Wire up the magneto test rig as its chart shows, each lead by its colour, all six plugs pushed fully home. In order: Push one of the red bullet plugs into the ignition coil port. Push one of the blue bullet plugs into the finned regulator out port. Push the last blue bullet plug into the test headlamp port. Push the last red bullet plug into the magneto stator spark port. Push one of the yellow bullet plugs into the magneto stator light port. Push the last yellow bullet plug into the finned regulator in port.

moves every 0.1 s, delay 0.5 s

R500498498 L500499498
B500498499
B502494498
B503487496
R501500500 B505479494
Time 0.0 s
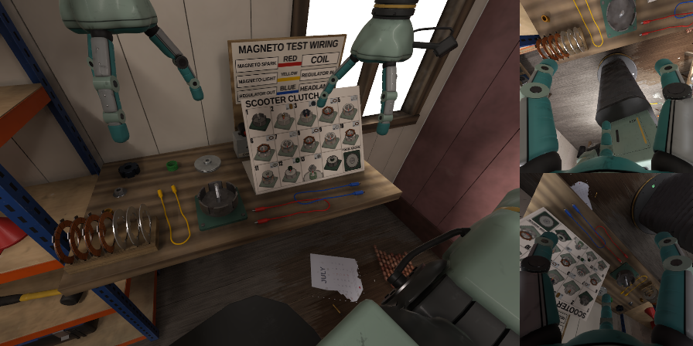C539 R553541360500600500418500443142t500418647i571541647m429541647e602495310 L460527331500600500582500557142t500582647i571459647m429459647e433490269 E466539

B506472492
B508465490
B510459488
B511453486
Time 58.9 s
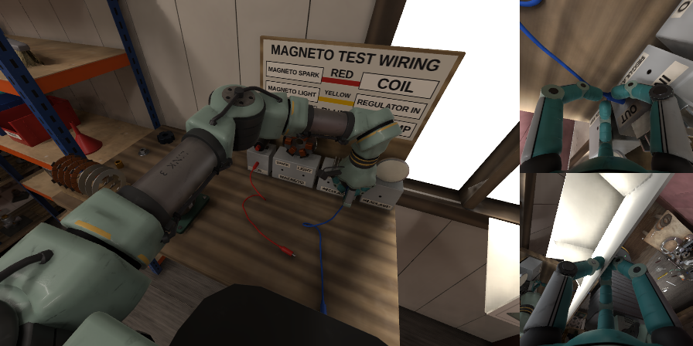C541 R658543268500600500460500408000t500489646i504502646m495502645e636512207 L563612359506599516439492579027t500522633i517490632m482488632e490542341 E523542

L476472451498541502500t500497500i496502499m501500500
L477479453498554502500t500498499i497502498m503502499
L478484455497560503500t500498500i498502499m502501500
L480488458498561503500t500498499i496502498m503502498
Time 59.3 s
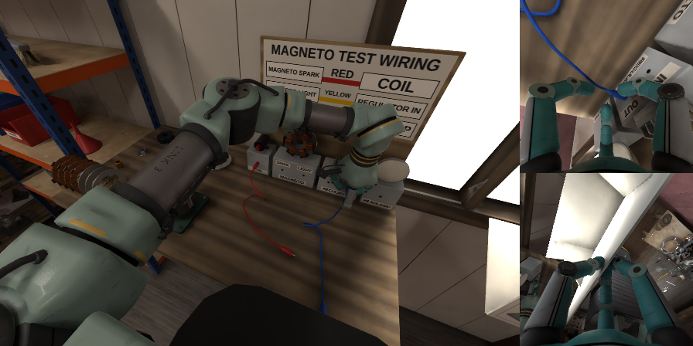C541 R658543268500600500460499408000t500489646i504502646m495502645e636512207 L561606354507599515440492580035t500526633i523486634m480488633e486536341 E523542

L481489460498561504500t500498501i498501501m501500501
L482490462499561504500t500499499i497502499m503502499
L482489462500561504500t500499501i499500501m500500501
L482490462500562504500t500498499i497502499m503502499
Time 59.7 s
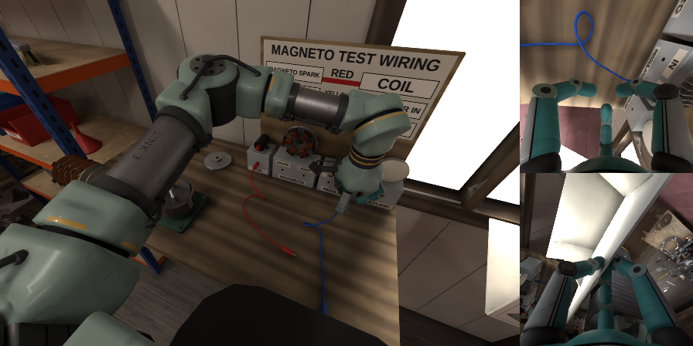C541 R658543268500600500460500408000t500489646i504502646m495502645e636512207 L555598339511599510480492598029t500523632i520488632m481489632e478529343 E523542

L482491462501562504500t500499501i500500501m500500501
L482493461501562503500t500499499i498501499m502501499
L482494461502561503500t500500501i501500501m499499501
L481497459502561502500
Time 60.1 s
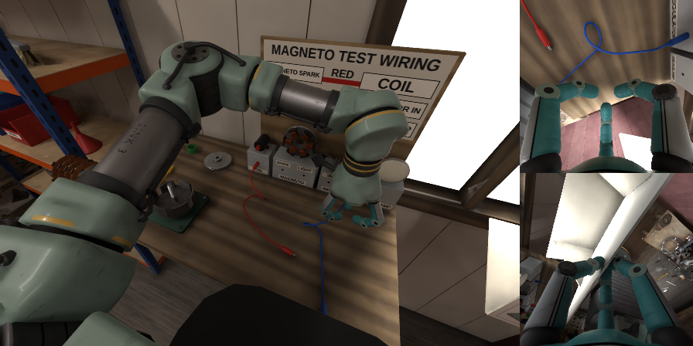C541 R658543268500600500460499408000t500489646i504502646m495502645e636512207 L549595326510599501547494588023t500521632i517490632m483490632e475525342 E523542

L480502458503561502500
L480511458503560502500
L482520461503557501500
L486527471502546501500
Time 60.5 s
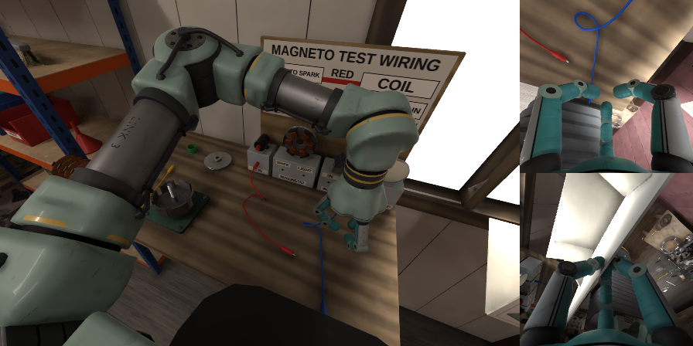C541 R658543268500600500460500408000t500489646i504502646m495502645e636512207 L543592313505600497592496538021t500519632i516491632m485491632e476520341 E523542

L491529482501532500500
L495521492501517500500
hold
hold
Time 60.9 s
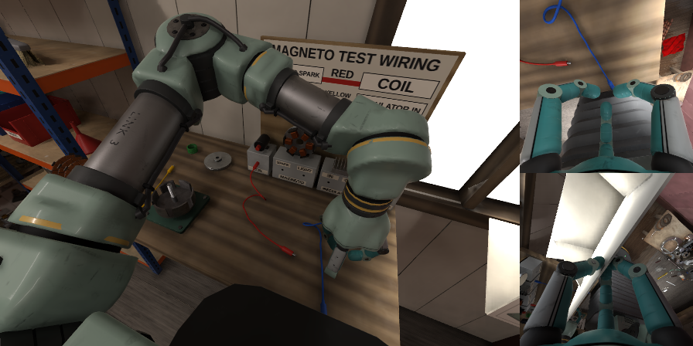C541 R658543268500600500460500408000t500489646i504502646m495502645e636512207 L537594300501600499596499471022t500519633i516491633m484490633e481518338 E523542

hold
hold
L499509498
L499520498
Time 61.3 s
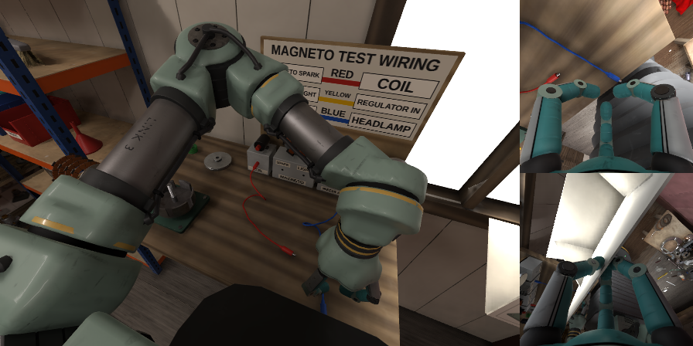C541 R658543268500600500460499408000t500489646i504502646m495502645e636512207 L535602294500600500579500439022t500519633i516491633m484490633e485521338 E523542

L498532497
L498537498
L498539498
L498537498500501500500
